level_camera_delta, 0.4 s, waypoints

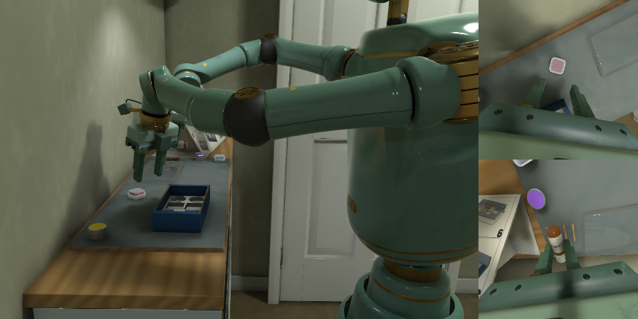R -200 273 1199, -23 95 19, 0 19 -98, 22. L -209 272 864, -19 97 15, 62 0 78, 49. Base. Camera 349, 0 26 96, 100 -1 0

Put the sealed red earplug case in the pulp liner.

R500500500500500500494 L478512502503515502503 B500500500
